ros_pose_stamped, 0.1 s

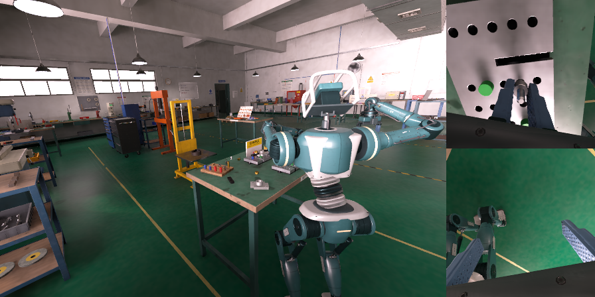R 269 -419 266, 0 0 -100, 0 -100 0, 110. L 482 -61 58, 0 0 -100, -94 -34 1, 19. Base. Camera -877 536 568, 96 -2 -27, -4 -100 -6
right_pose: {position: {x: 0.2689, y: -0.4192, z: 0.2664}, orientation: {x: 1.000, y: 0.000, z: 0.000, w: 0.000}}
right_gripper: {position: 0.1100}
left_pose: {position: {x: 0.4822, y: -0.0614, z: 0.0585}, orientation: {x: 0.817, y: -0.576, z: -0.001, w: 0.002}}
left_gripper: {position: 0.0187}
base: {forward: 0.0000, left: 0.0000, turn_left: 0.000}

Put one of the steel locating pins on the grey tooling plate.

right_pose: {position: {x: 0.2692, y: -0.4192, z: 0.2662}, orientation: {x: 1.000, y: 0.000, z: 0.000, w: 0.000}}
left_pose: {position: {x: 0.4826, y: -0.0611, z: 0.0516}, orientation: {x: 0.817, y: -0.576, z: -0.001, w: 0.002}}
left_gripper: {position: 0.0000}
base: {forward: 0.0001, left: 0.0000, turn_left: 0.000}
